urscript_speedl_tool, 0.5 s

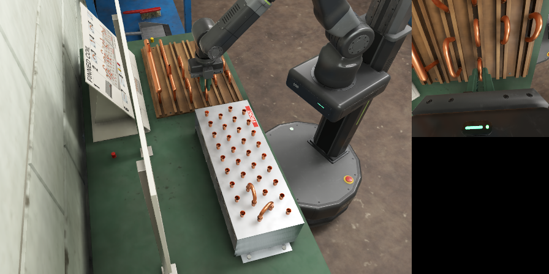R 6 868 921, 0 100 0, 97 0 25, 9. Base. Camera 926, 1 78 62, 100 -1 0

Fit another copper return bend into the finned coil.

speedl(in_tool([-0.143, 0.012, -0.156, -0.01, -0.01, 0.00]), a=5)
rq_move(255)
set_base([0.000, 0.000, 0.000])
